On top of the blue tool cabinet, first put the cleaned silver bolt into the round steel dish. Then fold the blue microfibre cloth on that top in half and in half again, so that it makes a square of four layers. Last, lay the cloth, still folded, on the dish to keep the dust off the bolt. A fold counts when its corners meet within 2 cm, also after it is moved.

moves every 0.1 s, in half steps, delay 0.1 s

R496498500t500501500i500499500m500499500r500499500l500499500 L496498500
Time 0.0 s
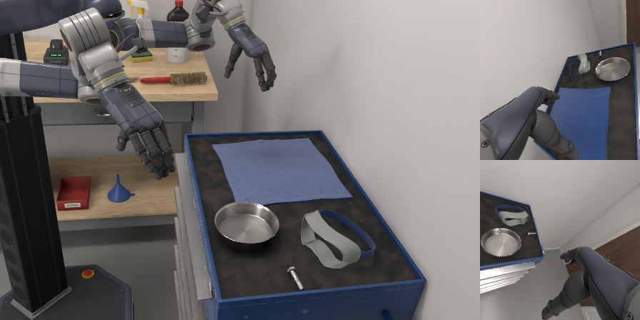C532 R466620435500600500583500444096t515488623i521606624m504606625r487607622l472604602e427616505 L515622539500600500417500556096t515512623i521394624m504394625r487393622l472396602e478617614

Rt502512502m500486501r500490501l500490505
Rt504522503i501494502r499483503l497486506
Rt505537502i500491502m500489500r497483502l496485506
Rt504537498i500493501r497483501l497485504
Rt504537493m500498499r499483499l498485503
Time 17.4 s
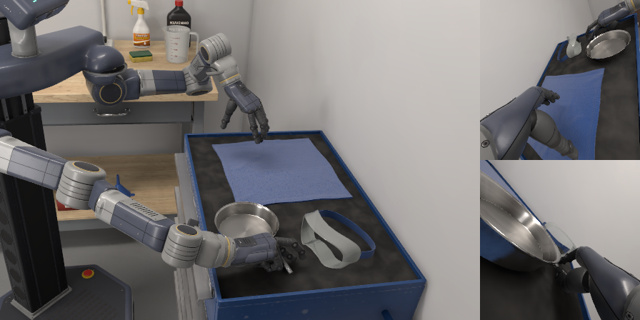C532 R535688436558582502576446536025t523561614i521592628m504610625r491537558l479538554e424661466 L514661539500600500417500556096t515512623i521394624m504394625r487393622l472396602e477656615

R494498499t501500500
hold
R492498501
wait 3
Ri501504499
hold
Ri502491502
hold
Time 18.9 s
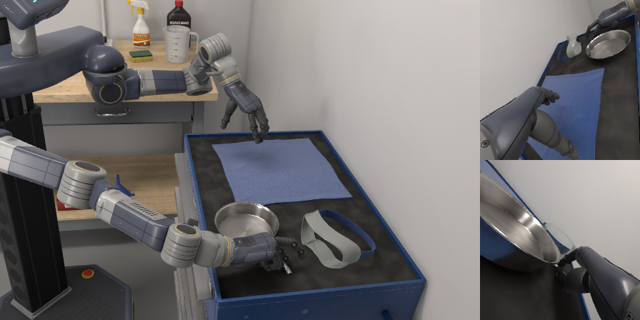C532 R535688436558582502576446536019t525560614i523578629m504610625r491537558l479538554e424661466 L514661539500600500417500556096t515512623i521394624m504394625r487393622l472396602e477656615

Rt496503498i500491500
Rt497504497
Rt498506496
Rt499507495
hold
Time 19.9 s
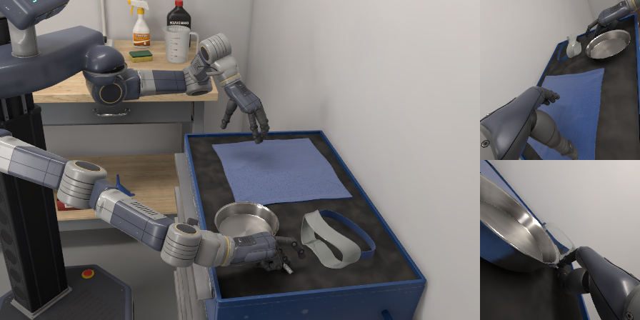C532 R535688436558582502576446536018t520560614i523577630m504610625r491537558l479538554e424661467 L514661539500600500417500556096t515512623i521394624m504394625r487393622l472396602e477656615

R494490499
R494488499
R496484502
R496482502
R494480501
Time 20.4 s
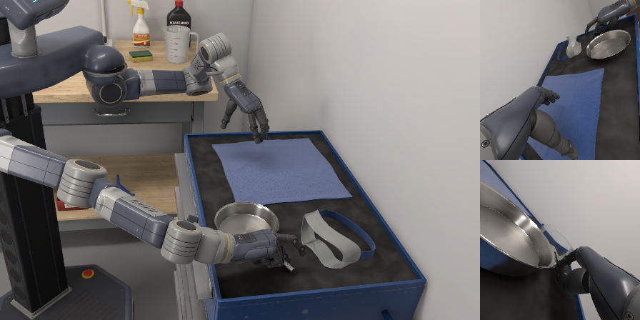C532 R535685436558582502576446536018t520560614i523576630m504610625r491537558l479538554e424660466 L514661539500600500417500556096t515512623i521394624m504394625r487393622l472396602e477656615

R494478501
R496484502
hold
hold
hold
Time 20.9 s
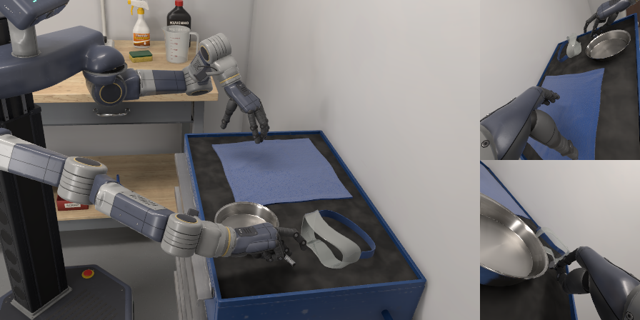C532 R535681436558582502576446536018t520560614i523576630m504610625r491537558l479538554e425658467 L514661539500600500417500556096t515512623i521394624m504394625r487393622l472396602e477656615

hold
hold
R496498502
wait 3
R489472507499504506500
R484446517495508512500
R477442532492512517500
R466458543492512519500
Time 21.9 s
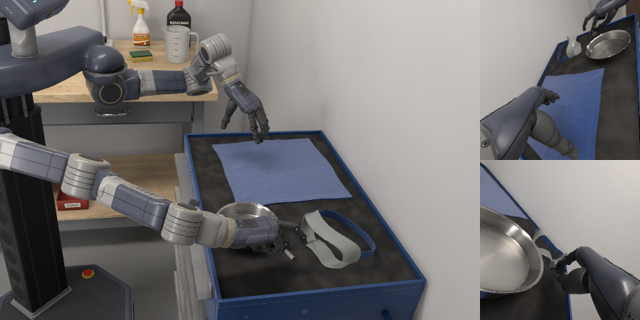C532 R533675438553585498580451534018t520560614i523576630m504610625r491537558l479538554e427657475 L514661539500600500417500556096t515512623i521394624m504394625r487393622l472396602e477656615

R459478553492512517500
R455496556492512517500e503524581
R455504558492510517500e495524578
R455506556495510516500e492524568
R457506554495510516500
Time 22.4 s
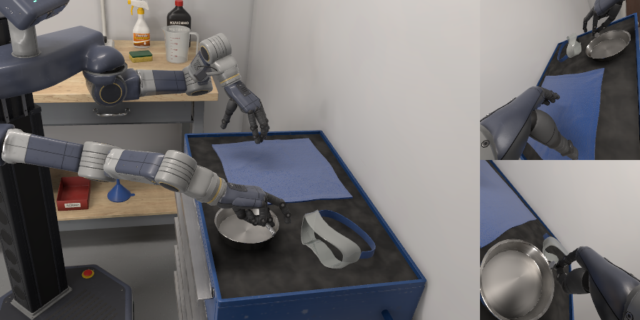C532 R523671451539591488590466528018t520560614i523576630m504610625r491537558l479538554e428662493 L514661539500600500417500556096t515512623i521394624m504394625r487393622l472396602e477656615

R460508549495508516500
R475504530495506510500
hold
hold
R496498498
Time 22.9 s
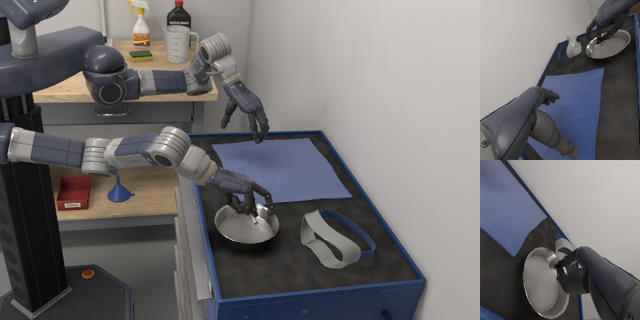C532 R516673461529594482594476523018t520560614i523576630m504610625r491537558l479538554e426667504 L514661539500600500417500556096t515512623i521394624m504394625r487393622l472396602e478656614

hold
R496500500
R496510500
R496520498
R496524498
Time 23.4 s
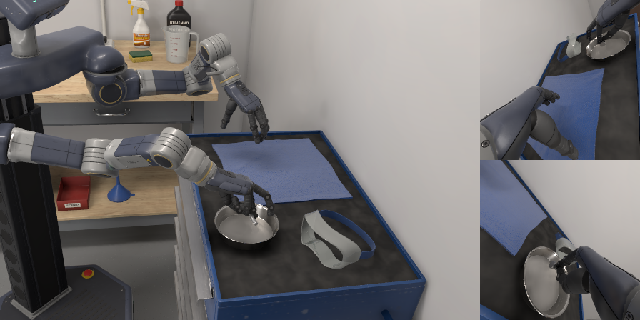C532 R516674461528594482594476523018t520560614i523576630m504610625r491537558l479538554e426668504 L514661539500600500417500556096t515512623i521394624m504394625r487393622l472396602e478656615

R494526497
R494524499
R494524499
hold
R496504500
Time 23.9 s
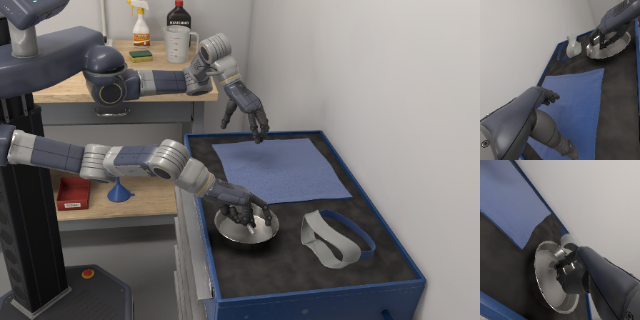C532 R515681460528594482594476523018t520560614i523576630m504610625r491537558l479538554e424672505 L514661539500600500417500556096t515512623i521394624m504394625r487393622l472396602e478656615

hold
hold
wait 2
R498496498
hold
R498498498
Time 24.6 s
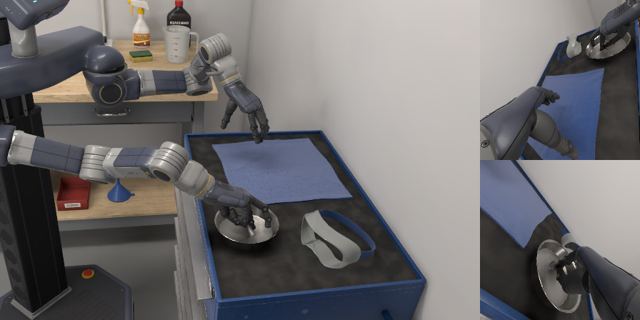C532 R515681460528594482594476523018t520560614i523576630m504610625r491537558l479538554e424673505 L514661539500600500417500556096t515512623i521394624m504394625r487393622l472396602e478656615

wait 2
Rt500502500i500506500
Rt500503500i498504500
Rt500504500i497504500
Rt500501500i497504500
Rt500499500i499504500
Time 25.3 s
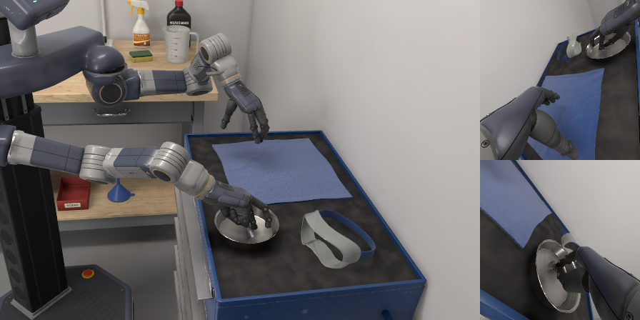C532 R515681460529594482594476523017t520563614i522580629m504610625r491537558l479538554e424673504 L514661539500600500417500556096t515512623i521394624m504394625r487393622l472396602e478656615

Rt500498500i500504500
Ri501504500
Ri500504500
Ri500504499
Ri500504499
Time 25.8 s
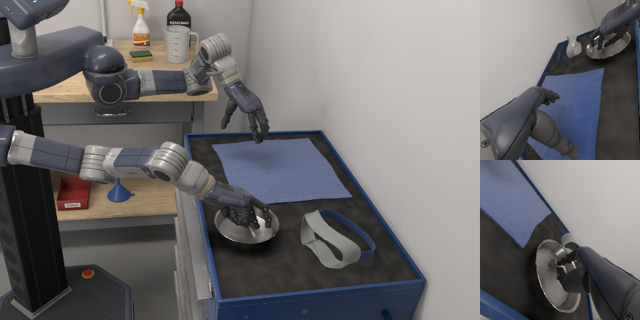C532 R515681460529594482594476523021t520562614i521587629m504610625r491537558l479538554e424673504 L514661539500600500417500556096t515512623i521394624m504394625r487393622l472396602e478656615

Ri500504499
Ri500504499
R498496500i500507498
R496480500i500507498
R496460500502500500500i500503498e510468495
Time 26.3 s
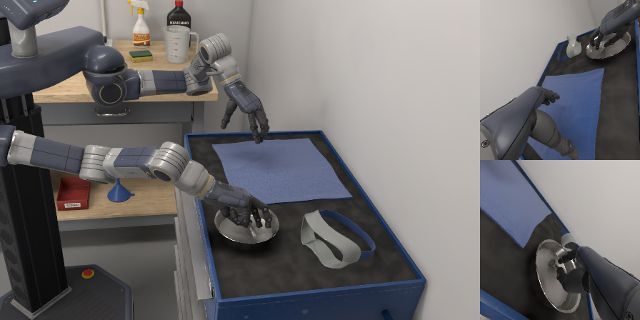C532 R515681460529594482594476523025t520562614i521593627m504610625r491537558l479538554e424673504 L514661539500600500417500556096t515512623i521394624m504394625r487393622l472396602e478656615

R498444504505500507500i500499499
R497440508509498515500i500498500
R497446510512498521500
R497454510514500523500i500499500
R497472508509500515500
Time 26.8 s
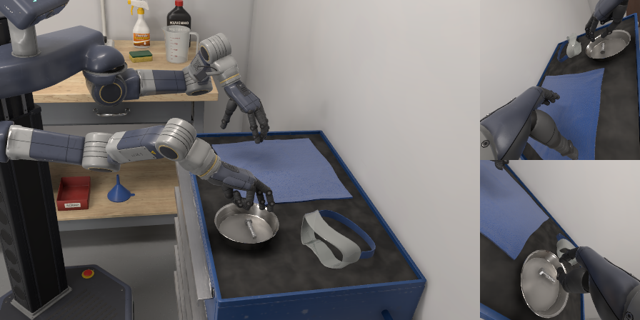C532 R515668462519597488596484523026t520562614i521595626m504610625r491537558l479538554e428659500 L514661539500600500417500556096t515512623i521394624m504394625r487393622l472396602e477656615

R496490502
hold
hold
hold
R496492500e500490500 L496490500e500492500
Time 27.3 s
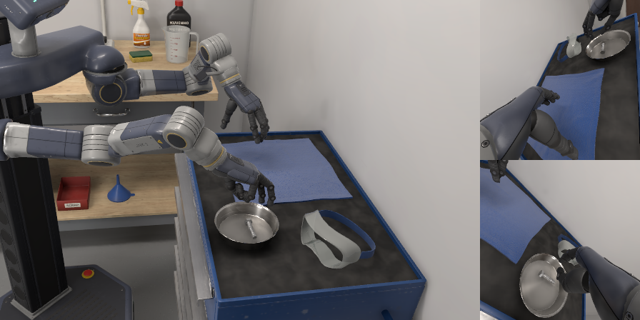C532 R515665463512599492597490522025t520562614i521594625m504610625r491537558l479538554e429653496 L514661539500600500417500556096t515512623i521394624m504394625r487393622l472396602e477656615

R496478500e500476500 L496478500e500480500
R496464502e500464498 L496466500e500468498
R496454502e500456496 L496456500e500458496
R496446500e501448494 L496446500e502450496
R496442498e501444492 L498442500e502448496
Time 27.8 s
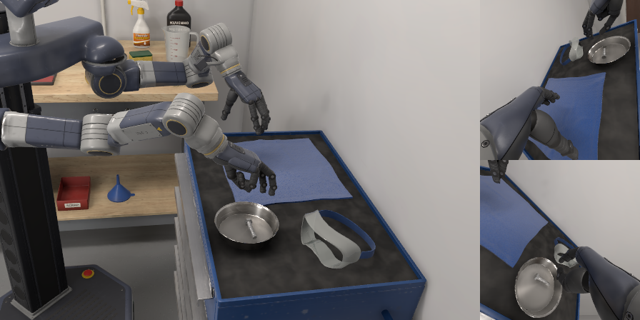C532 R515656463513599492597489523025t520562614i521594625m504610625r491537558l479538554e429646497 L514652539500600500417500556096t515512623i521394624m504394625r487393622l472396602e477649615

R496446498e501448494 L498446498e502450496
R498452500e500452496 L496450498e502454496
R498454500e500454496 L496452500e500454496
R496454500e500454496 L496454500e500456498
R496454500e500454496 L496454500e500456498
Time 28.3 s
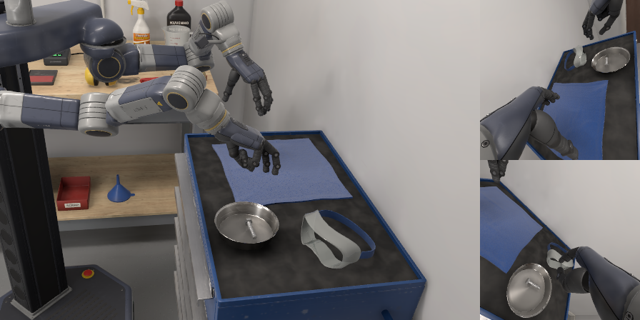C532 R515642463513599492597489522025t520562614i521594625m504610625r491537558l479538554e429632496 L514638539500600500417500556096t515512623i521394624m504394625r487393622l472396602e478635614

R496456500e500454496 L496454500e500458498
R496458500e500456498 L498456500e500458500
R496464500e500462500 L498464500e498462502
R496476500e500472500 L496478500e498476502
hold
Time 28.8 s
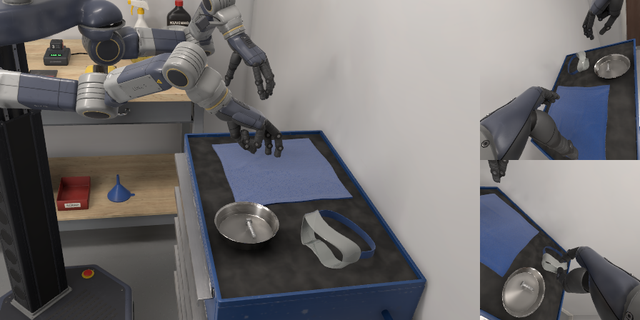C532 R515631463513599492597489522025t520562614i521594625m504610625r491537558l479538554e429621497 L514627539500600500417500556096t515512623i521394624m504394625r487393622l472396602e478623614

hold
hold
hold
hold
R497516516502500502500t497477509i500495500m500491500r500496518l502496514 L489518511500486500500t500495501i500504501m500505500r500505500l500503502
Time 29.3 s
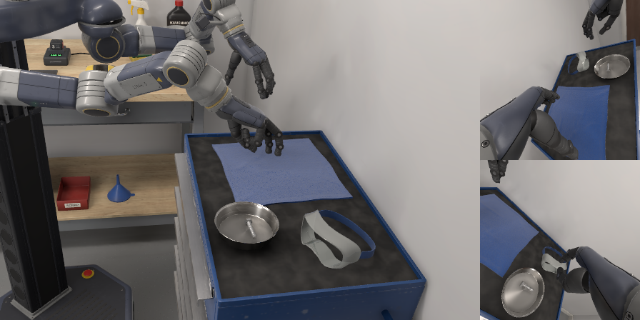C532 R515631463513599492597490522025t520562614i521594625m504610625r491537558l479538554e429619497 L514627539500600500417500556096t515512623i521394624m504394625r487393622l472396602e477622615

R499536530504498504500t495464511i500488500m500485500r498514553l499508542 L482540521500470500500t500489501i500512501m500512500r500512500l500509505
R503546538504498504500i500488500m500487500r497534559l493535551 L480550526500464500500t500488501i500514501m500512500r500512500
R503546538502498504500i500488500m500488500 L480552526500464500500t500487500i500511500m500512500r500512500l501509504
R501548538502498504500i500488500m500488500 L480554526500464500500t500488500i500511500m500512500r500512500l501510503e484524517
R501548534503500506500t500498500i500488500m500488500 L480552526500464500500t500488500i500511500m500512500r500512500l500510502e482506525
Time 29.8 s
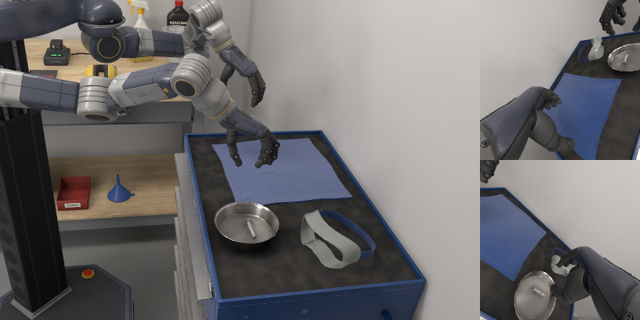C532 R516642472509599494597493524043t515527625i521579625m504591625r488566621l473568608e428625501 L511639545500600500405500531071t515496624i521411626m504409625r488409622l472407608e474628619

R501546536503500506500i500495500m500488500 L480550524500466498500t500488500i500511500m500512500r500512500l500512501e482494525
R501546536504498504500i500496500m500488500 L480550524502464498500t500489500i500512500m500512500r500512500l500512500e486498519
R503546536504498504500m500488500 L480552526502464500500t500490500i500512500m500512500r500512500l500511500e489494515
R503548536504498504500t501504499i500497500m500501500 L482554525500466500500t500492500i500506500m500505500r500505500l500504500e489496513
R501548534504498504500t501513497i500493498m500501499 L484554525500470500500t500497500i500504500m500504500r500504500l500504500e487500515
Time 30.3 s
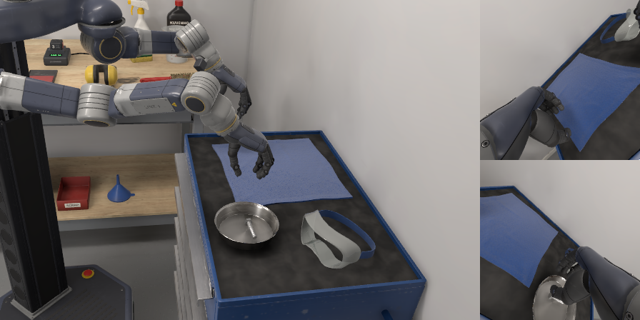C532 R518656482503600498597497525030t515526624i521569625m504572625r488569622l473571609e426631505 L506654552500600500400500497034t515479625i521430626m504429625r488429622l472426609e470629625

R501550532t500501500i500499500m500498500 L482554523500472500500t500497500e489496515
R501552530502500502500t500505498i500497499m500494499 L482554521500476500500t500494499i500505499m500503500e489504513
R500554528t499492501i500504501m500494500 L484556519500482500500t500498500i500500499m500501500e487518509
R498552522502500502500 L487556515500488500500i500499500e485526509
R499552516 L489552511500494500500
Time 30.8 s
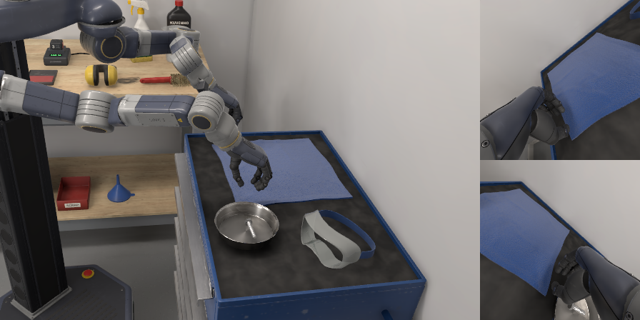C532 R519670491500600500597500525023t515530623i521567625m504569625r488569622l473571609e424637508 L503670558501600500403500475026t515473624i521433625m504432625r488431622l472429609e466630628

R497530510 L493530505
R496508504 L496508502
hold
hold
hold
hold
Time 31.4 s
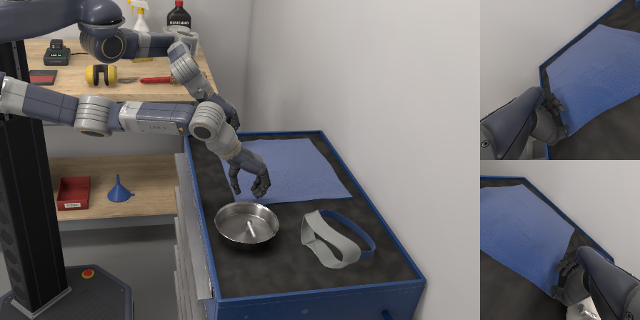C532 R519676492500600500597500525028t514526624i521568625m504568625r488569622l473571609e423640508 L502676560500600500404500473027t515474624i521432625m504432625r488431622l472429609e463634630

L496496500
hold
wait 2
R496520500 L496518500
R494540499 L494538497
R494542497500498500500 L494540497
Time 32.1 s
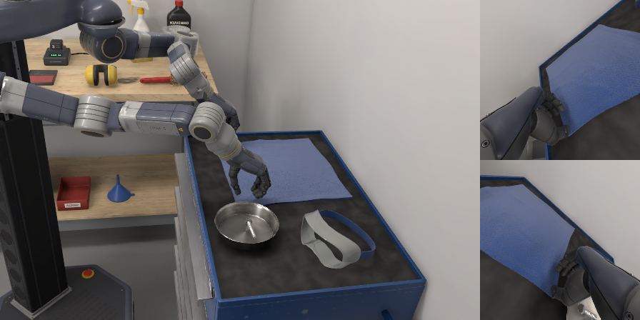C532 R519677493500600500597500525028t514526624i521568625m504568625r488569622l473571609e423641508 L501677560500600500404500474027t515474624i521432625m504432625r488431622l472429609e463635630

R496528498 L496530500e496508500
R496516500 L496516500
hold
Rt501500501
Rm500501501 Lt500501500
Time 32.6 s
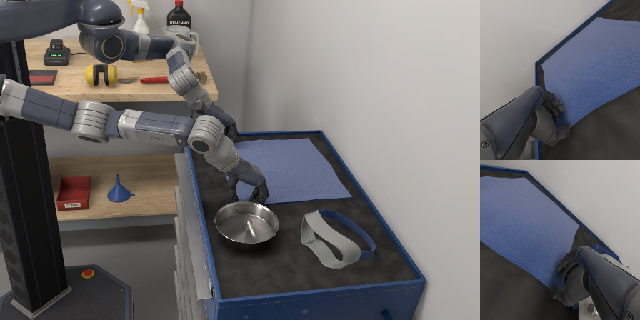C532 R518684492500600500597500526028t514525624i521569625m504568625r488569622l473571609e422644507 L501684559501600500404501473027t515474624i521432625m504432625r488431622l472429609e462637630

Ri501500500
L498504500m500499500
R496506500t501499500
L496504500
Li500499500
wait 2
R496506502t500505500i500495500m500496500r500495500l500495500 Lt500495500i500504500m500503501r500505500l500505500
Rm500495500 Lm500504501
R496508502t500505500i500495500r500495500l500495500 Lt500495500i500504500m500504500r500505500l500505500
Rt500505500i500495500m500496500r500495500l500496500 Lt500496500i500504500m500505500r500505500l500505500
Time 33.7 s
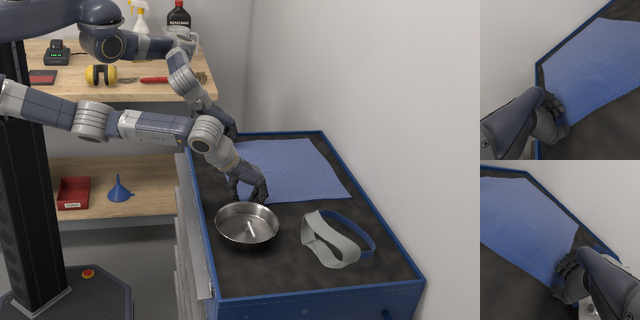C532 R519684492501600500597499526021t515529625i521565625m504565625r488565622l473567609e422644507 L501684560501600500404501473022t515471624i521434625m504435625r488435622l472433609e462637630

Rt500505500i500495500m500496500r500495500l500496500 Lt500496500i500504500m500505500r500505500l500506500
Rt500505500i500495500m500496500r500495500l500496500 Lt500496500i500505500r500505500l500506500
Rt501505500i500494500m500496501r500495500l500496500 Lt500495500i500505500m500504500r500505500l500506500
Rt501506500i500494500m500496501r500495500l500496500 Lt500495500i500505500m500504500r500505500l500506500
Rt500506499i500494499m500495500r500495500l500496500 Lt500495500i500505500m500504500r500505500l500506500
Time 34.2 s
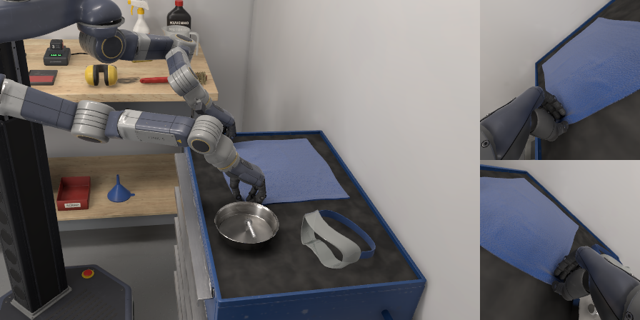C532 R519684492501600500597499526009t515535625i521558626m504559625r488557622l472561609e422644507 L501684560501600500404501473010t515465625i521441625m504441625r488442622l472441610e462637630

Rt500506500i500493500m500495500r500494500l500496500 Lt500495500i500505500m500504501r500506500l500506500
Rt500507499i500493499m500495499r500494500l500496500 Lt500494500i500505500m500504501r500506500l501506500
Rt500502499i500498499m500494500r500494500l500496500 Lt500493500i500506500m500505500r500506500
Rl500495500 Lt499495499i500507498m500506499
Rt500504499i499498499m500499499l501495500 Lt500494498i500506498m500502499
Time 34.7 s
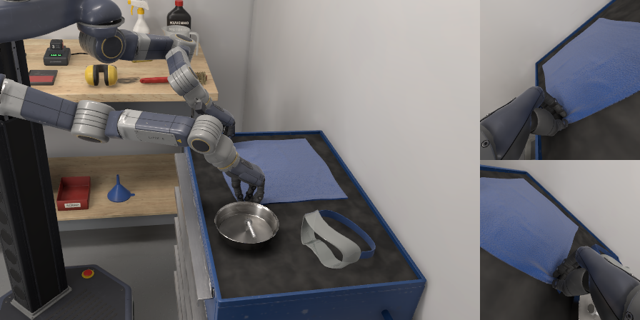C532 R519684492501600500597499526002t515537626i521554626m504553626r488549622l472554609e422644507 L501684560501600500404501473002t516462626i521445627m504446626r487451622l473450610e462637630

Rt502520493i499489496m500497497 Lt501479492i499512496m500506497
Rt504534486i498481493m500493496 Lt503465484i498519492m501509495
Rt506542477i498476489m500489494l500499500 Lt505456476i497524488m501512494
hold
hold
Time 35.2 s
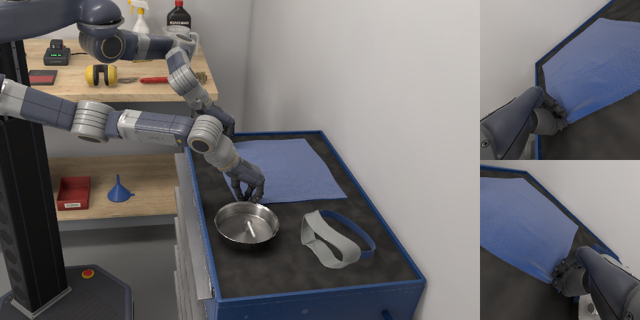C532 R518684492501600500597499526000t516540625i524552626m503551625r488547622l473549609e422644507 L501684559501600500404501473000t515460625i521446627m505447625r488453622l473451610e462637630

Rt506540478i497477489
hold
hold
R482488496i498476488m503490495 L484488499499500506500
R466466495e489504529 L468466497499500512500
R456446494e489498535 L458448494497500514500
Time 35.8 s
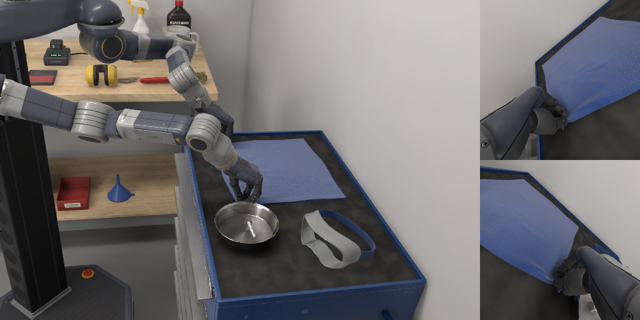C532 R516682493500600501596500526000t514541625i521553626m502551625r488546622l473549609e421644508 L499682559498600499404498473000t516459625i522446627m505447626r488453622l473451610e462637630

R448436493 L452440496497500514500e512466501
R442438495l500499500 L448442495497500514500e514440505
R440444495 L446446495497500516500e512422505
R440450495 L444450495496500518500e505420508
R438454495e497500510 L442452495494500518500e497422508
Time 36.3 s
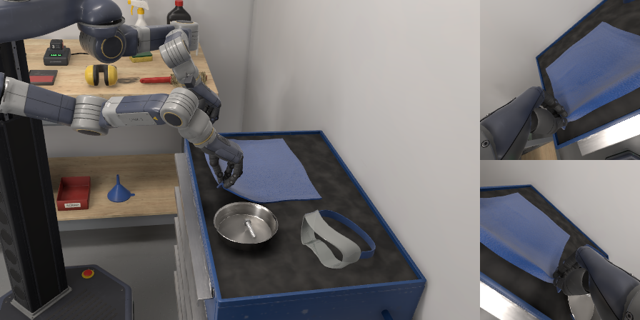C532 R502667491501600500597499526000t514541625i521553626m502551625r488546622l473548609e418645518 L486667558484599496405484473000t516459625i523446627m505447626r488453622l473451610e465625631

R432460494e488506519 L438456495494500518500e491424507
R428464494e486506521 L436462494494500518500e483426507
R432468494e488504517 L438466495494500518500e477430508
R444474493 L446472495495500516500e479450506
R466486497 L468484497497500510500
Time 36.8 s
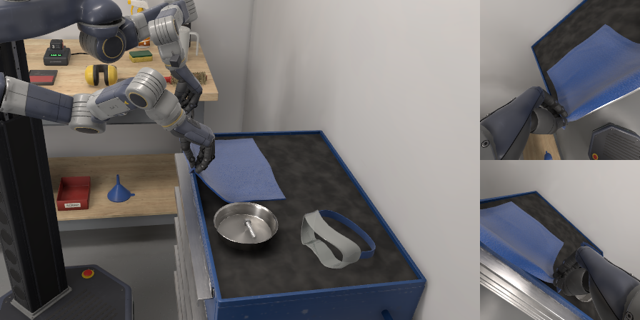C532 R485657490501600500597499526000t514541625i521553626m502551625r488546622l473548609e414647523 L469656557469595492409468474000t516459625i523446626m505448625r488453622l473451610e462604633

hold
Rt506537480i498477489m503490495
R498500498t504530486i498482492m502492497
Rt503522492i499486495m501494498
Rt501521492i497487495m500494497
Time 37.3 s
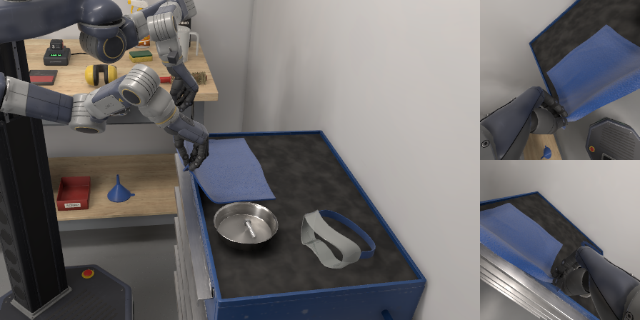C532 R483656490500600500597500526000t516540625i525552626m504551625r488546622l473548609e414647524 L467655557466594491410465475000t516459625i523446626m505448625r488453622l473451610e461601633

L494498497
R496500498t501523491i496487495m501494497 L494500497
hold
hold
R496498500 L496498500
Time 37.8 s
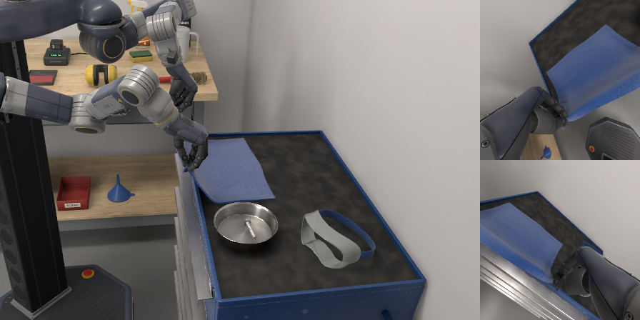C532 R482656490500600500597500526000t514540625i520552626m504551625r488546622l473548609e414647524 L466655557466594491410465475000t516459625i523446626m505448625r488453622l473451610e461601633

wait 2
R521496510 L519496510503500490500e498510504
R548494520 L542496520506500478500e491510511
R566496526500502500500 L558500525508502473500
R574500529t503525490i500485494m501493497 L566504528509502471500
R574510529t504529488i499483493m501492496 L568514528508502475500
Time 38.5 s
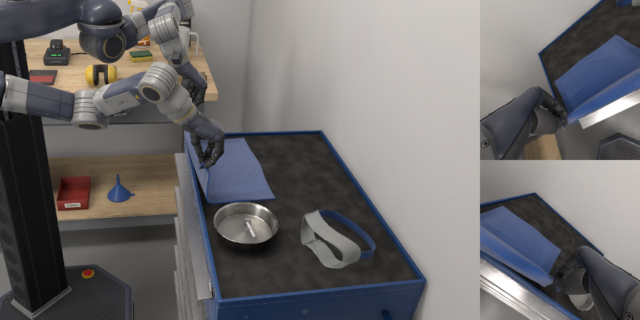C532 R494656494499600500597501526000t514540625i520552626m504551625r488546622l473548609e416643523 L477656561482598496405481474000t516459625i523446627m505447626r488453622l473451610e459602634

R572522526t504533486i497481492m501491496 L568526526506502478500
R568536524t503537482i494481491m501490495 L564538522504500482500e489518513
R562548522t503540479i494478490m501489494 L561548519503500486500e497534508
R559556517t505543477i496475488m500488494 L557556517e501550506
R555558515500502496500 L553560515500500496500e502544504
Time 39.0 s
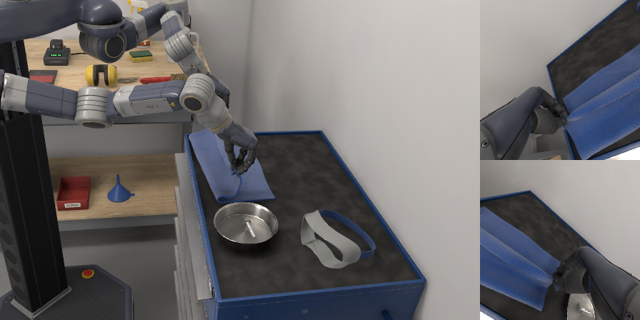C532 R514665500499600500597501526000t516541626i521552626m506551626r488546622l473548609e421638516 L497665568497600500403497475000t516459625i523446627m505447626r488453622l473451610e456608638

R547556512 L545556514500500496500e502530500
R537550511501500494500 L539550511
R529542509 L531544509
R524536506503500494500 L524536506
R512518503 L512520505
